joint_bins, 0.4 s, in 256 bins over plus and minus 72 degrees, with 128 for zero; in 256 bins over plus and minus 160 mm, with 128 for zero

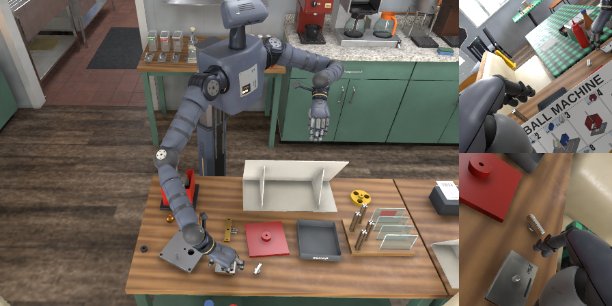R joints 17 59 -18 55 102 -58 -73, 482 -559 833, 0 0 -100, 81 58 0, 94, tips 15 -8 124, 24 101 126, 7 101 125, -10 40 66, -22 39 59. L joints 68 42 -66 125 62 -58 28, 456 5 1118, 11 -24 -96, -56 79 -26, 96, tips 15 12 123, 21 -106 124, 4 -106 125, -13 -107 122, -28 -104 102. Torso joints 781. Base. Camera 960 -1099 2000, -49 58 -65, 75 66 1

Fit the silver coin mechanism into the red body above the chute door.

129 126 128 125 127 128 126 244 128 129 128 128 126 128 128 127 128 128 128 128 128 128 128 128 128 128 128 128 128 128 255 128 128 128 128 128 128 128 128 128 128 128 128 128 128 128 128 128 128 128
